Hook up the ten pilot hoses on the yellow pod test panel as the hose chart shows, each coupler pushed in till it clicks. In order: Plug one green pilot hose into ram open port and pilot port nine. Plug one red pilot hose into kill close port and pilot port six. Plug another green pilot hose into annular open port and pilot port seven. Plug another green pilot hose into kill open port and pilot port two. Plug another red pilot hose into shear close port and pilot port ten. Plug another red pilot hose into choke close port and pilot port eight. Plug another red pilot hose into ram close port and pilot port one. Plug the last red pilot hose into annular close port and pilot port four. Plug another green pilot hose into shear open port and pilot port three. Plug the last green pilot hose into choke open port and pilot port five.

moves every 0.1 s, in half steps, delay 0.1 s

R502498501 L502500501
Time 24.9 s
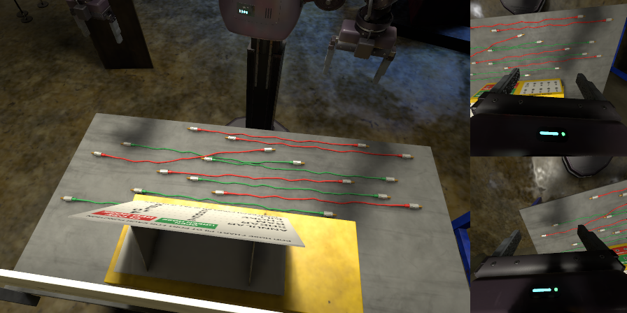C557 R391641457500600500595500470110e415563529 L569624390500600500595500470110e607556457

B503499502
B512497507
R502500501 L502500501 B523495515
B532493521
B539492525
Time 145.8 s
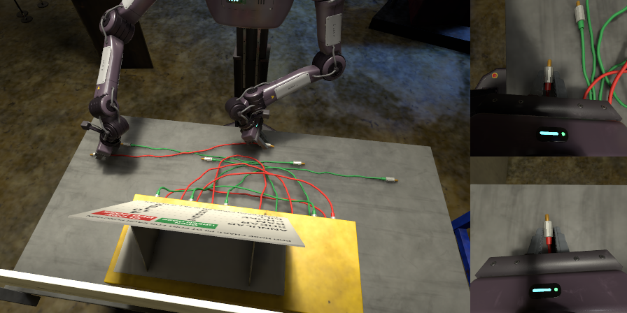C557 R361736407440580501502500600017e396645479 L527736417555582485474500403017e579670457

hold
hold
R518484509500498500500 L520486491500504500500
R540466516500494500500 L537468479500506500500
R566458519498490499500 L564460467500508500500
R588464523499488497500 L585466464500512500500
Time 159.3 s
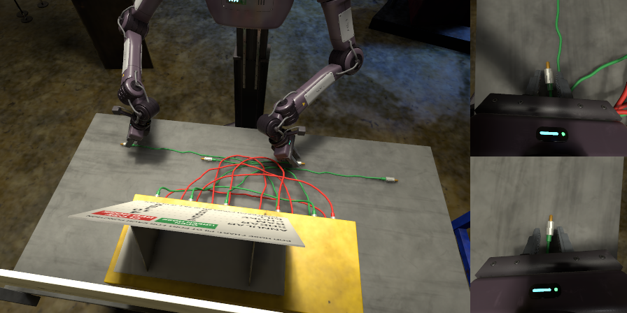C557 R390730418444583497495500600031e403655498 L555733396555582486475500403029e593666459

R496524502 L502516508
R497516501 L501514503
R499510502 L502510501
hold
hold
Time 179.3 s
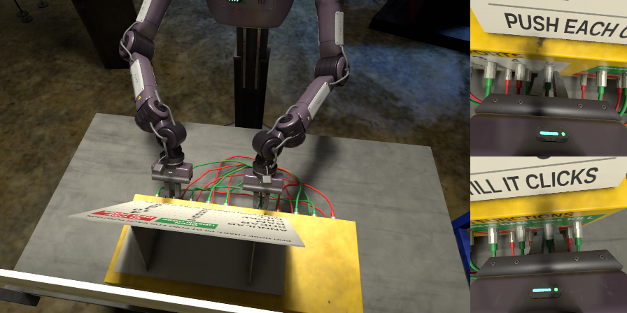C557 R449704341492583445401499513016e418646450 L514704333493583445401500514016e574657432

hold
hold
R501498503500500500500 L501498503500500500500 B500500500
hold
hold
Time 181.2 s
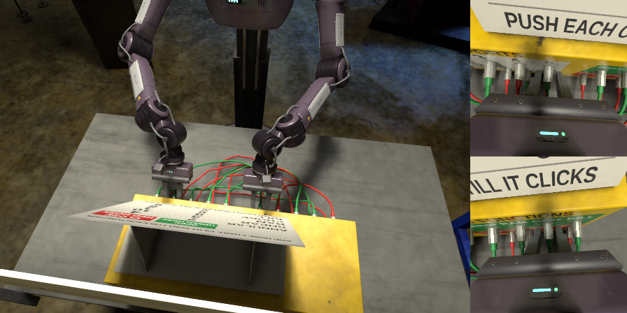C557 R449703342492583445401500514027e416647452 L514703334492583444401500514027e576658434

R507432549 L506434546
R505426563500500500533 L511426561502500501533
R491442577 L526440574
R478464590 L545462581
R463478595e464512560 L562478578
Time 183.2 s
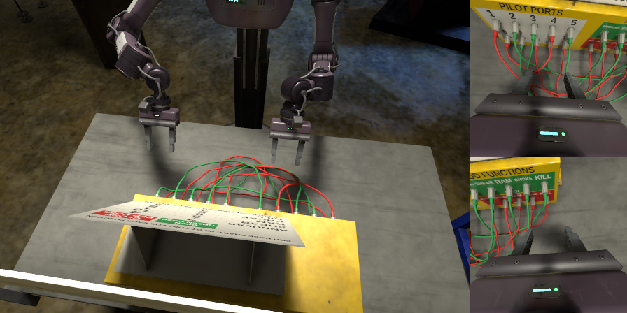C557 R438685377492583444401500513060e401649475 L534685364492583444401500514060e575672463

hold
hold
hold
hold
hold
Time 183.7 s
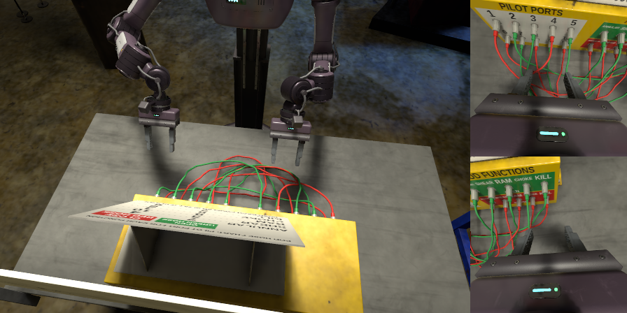C557 R438685377492583444401500513060e401649475 L534685364492583444401500514060e575672463

done
